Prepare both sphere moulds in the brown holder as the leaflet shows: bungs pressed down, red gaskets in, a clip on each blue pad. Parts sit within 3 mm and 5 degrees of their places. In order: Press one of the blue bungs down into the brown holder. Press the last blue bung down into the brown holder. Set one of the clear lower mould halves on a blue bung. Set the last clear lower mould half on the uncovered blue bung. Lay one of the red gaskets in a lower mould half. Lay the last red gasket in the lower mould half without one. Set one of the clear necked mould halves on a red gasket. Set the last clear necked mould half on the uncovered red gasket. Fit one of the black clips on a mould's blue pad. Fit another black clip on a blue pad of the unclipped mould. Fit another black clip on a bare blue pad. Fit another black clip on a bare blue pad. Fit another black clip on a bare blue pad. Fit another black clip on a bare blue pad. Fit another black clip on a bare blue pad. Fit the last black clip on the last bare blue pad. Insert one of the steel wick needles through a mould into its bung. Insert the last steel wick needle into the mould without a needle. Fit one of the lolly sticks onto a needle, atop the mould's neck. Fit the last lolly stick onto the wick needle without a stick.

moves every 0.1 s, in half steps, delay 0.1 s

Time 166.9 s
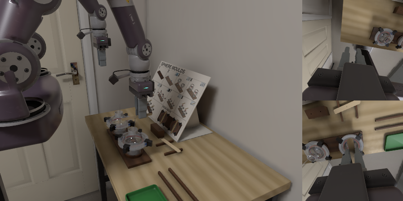C521 R491580423500600500541500409015e464464397 L444551506500600500541500409020e408448467

R489504509
R493502503
R496500500
L498498496
hold
hold
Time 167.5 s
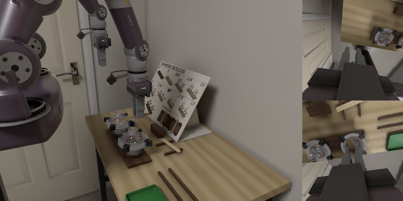C521 R490581425500600500542500409015e464465398 L444551506500600500541500409020e408448467

R499502498
R499506498499500498500
R499508498
R499508498
R498506496500500500500
hold
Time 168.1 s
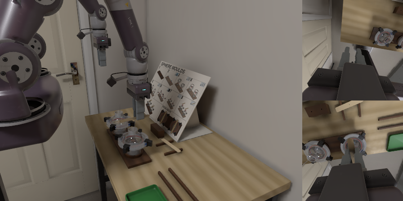C521 R490583425501600500542500409015e464466399 L444551506500600500541500409020e408448467

hold
hold
R491502495
R484506494
R486516493
